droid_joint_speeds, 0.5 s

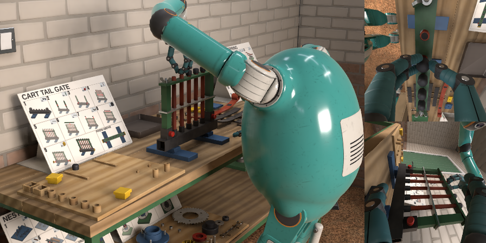R joints 68 79 -124 115 46 71 -10, 287 -174 963, 23 95 21, -24 -16 96, 126, tips 0 -75 146, 12 74 147, -12 74 147. L joints 121 41 -82 80 -59 95 66, 441 24 1168, -4 -3 -100, 100 2 -4, 11, tips 0 13 145, 12 -12 146, -12 -18 146. Torso joints 488. Base. Camera -721 1568 1523, 58 -77 -28, -80 -60 -1

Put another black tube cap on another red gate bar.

[0.00, 0.00, 0.00, 0.00, 0.00, 0.00, 0.00, 0.00, 0.000, 0.000, 0.000, 0.000, 0.000, 0.000, 0.000, 0.000, 0.000, -0.02, 0.01, -0.01, 0.02, -0.01, -0.02, 0.00, 1.00, 0.000, 0.000, 0.000, 0.000, 0.000, 0.000, 0.000, 0.000, 0.000, 0.000, 0.000, 0.000, 0.000]
